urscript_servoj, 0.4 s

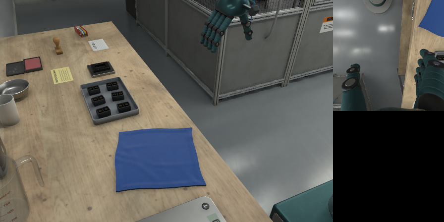R joints -18 16 82 0 82 -72, 522 160 1151, 0 0 -100, 0 100 0, 126, tips 0 -76 145, 35 74 147, 12 74 147, -12 74 147, -35 74 147. Camera -203 691 1531, 73 -32 -60, -40 -92 0
servoj([-0.3082, 0.2878, 1.4286, -0.0012, 1.4255, -1.2613])
rq_move(0)
set_thumb([0.000, -0.076, 0.145])
set_index([0.035, 0.074, 0.147])
set_middle([0.012, 0.074, 0.147])
set_ring([-0.012, 0.074, 0.147])
set_little([-0.035, 0.074, 0.147])

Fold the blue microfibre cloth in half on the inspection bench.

servoj([-0.3257, 0.2885, 1.4360, -0.0003, 1.4178, -1.2362])
rq_move(12)
set_thumb([0.000, -0.069, 0.145])
set_index([0.035, 0.067, 0.147])
set_middle([0.012, 0.067, 0.147])
set_ring([-0.012, 0.067, 0.147])
set_little([-0.035, 0.067, 0.147])
